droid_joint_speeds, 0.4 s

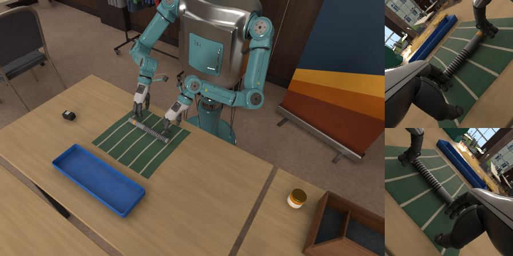R joints 46 22 -49 106 19 -85 43, 525 -91 867, 1 0 -100, 99 16 1, 45, tips 15 17 124, 21 77 125, 4 77 125. L joints 45 20 -48 105 17 -85 41, 525 84 868, 1 0 -100, -98 18 -1, 44, tips 15 -17 124, 21 -76 125, 4 -76 125. Torso joints 295. Base. Camera 1121 553 1691, -58 -35 -74, -56 83 4

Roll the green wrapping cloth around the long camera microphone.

[0.00, 0.00, 0.00, 0.00, 0.00, 0.00, 0.00, 0.53, 0.000, 0.000, 0.000, 0.000, 0.000, 0.000, 0.000, 0.000, 0.000, 0.00, 0.00, 0.00, -0.01, 0.00, 0.01, 0.00, 0.54, 0.000, 0.000, 0.000, 0.000, 0.000, 0.000, 0.000, 0.000, 0.000, 0.000, 0.000, 0.000, 0.000]
